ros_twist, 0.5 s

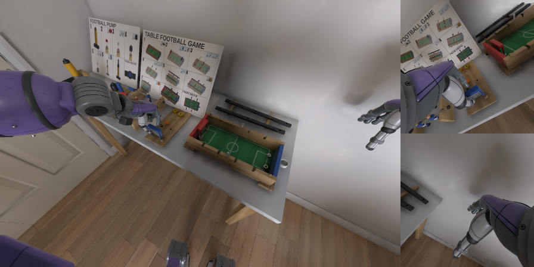R 539 -396 934, 0 0 -100, 96 -27 0, 96, tips 15 -12 123, 21 106 124, 4 106 125, -13 107 122. L 460 273 855, 0 0 -100, -96 27 0, 17, tips 15 -25 124, 15 -69 125, 6 -43 74, -10 -40 66. Base. Head 14 52. Camera 179 19 1236, 60 15 -78, 25 -97 0

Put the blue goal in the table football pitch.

right_twist: {linear: {x: 0.000, y: 0.000, z: 0.000}, angular: {x: 0.00, y: 0.00, z: 0.00}}
right_gripper: {position: 0.096}
right_thumb: {thumb_x: 0.000, thumb_y: 0.000, thumb_z: 0.000}
right_index: {index_x: 0.000, index_y: 0.000, index_z: 0.000}
right_middle: {middle_x: 0.000, middle_y: 0.000, middle_z: 0.000}
right_ring: {ring_x: 0.000, ring_y: 0.000, ring_z: 0.000}
left_twist: {linear: {x: 0.002, y: 0.000, z: -0.006}, angular: {x: 0.00, y: 0.00, z: 0.00}}
left_gripper: {position: 0.010}
left_thumb: {thumb_x: 0.000, thumb_y: -0.010, thumb_z: 0.000}
left_index: {index_x: 0.000, index_y: 0.008, index_z: 0.000}
left_middle: {middle_x: 0.000, middle_y: 0.000, middle_z: 0.000}
left_ring: {ring_x: 0.000, ring_y: 0.000, ring_z: 0.000}
cmd_vel: {linear: {x: 0.000, y: 0.000}, angular: {z: 0.000}}
head: {pan: 0.00, tilt: 0.00}
